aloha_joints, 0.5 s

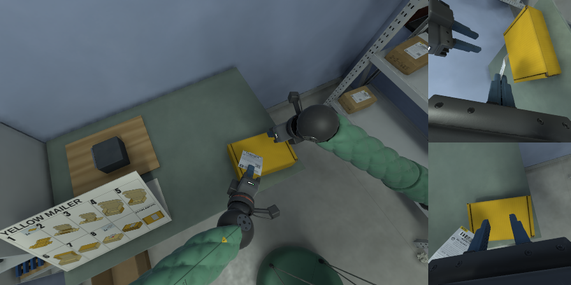R joints 29 13 -40 107 14 -101 -135, 758 -8 1050, 40 1 -92, -2 -100 -2, 38. L joints 87 52 -130 121 -27 -29 12, 679 136 1045, 62 -61 -49, -28 41 -87, 0. Torso joints 939. Base. Camera 569 292 1655, 37 -14 -92, -42 -91 -3
[1.514, 0.906, -2.262, 2.111, -0.473, -0.506, 0.213, 0.00, 0.509, 0.232, -0.702, 1.859, 0.248, -1.768, -2.362, 0.35, 0.939, 0.000, 0.000, 0.000]

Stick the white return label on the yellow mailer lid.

[1.308, 0.806, -2.114, 2.104, -0.445, -0.851, 0.215, 0.00, 0.553, 0.184, -0.650, 1.744, 0.317, -1.855, -2.368, 0.36, 0.939, 0.000, 0.000, 0.000]
